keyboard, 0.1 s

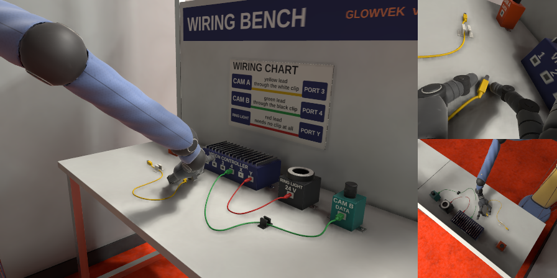R -89 491 1196, -17 55 82, 88 -29 38, 78, tips 0 -29 177, 15 127 155, -15 16 178. Base. Camera 518, 0 28 96, 100 -1 0

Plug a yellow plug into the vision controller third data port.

> s1 q3 z2
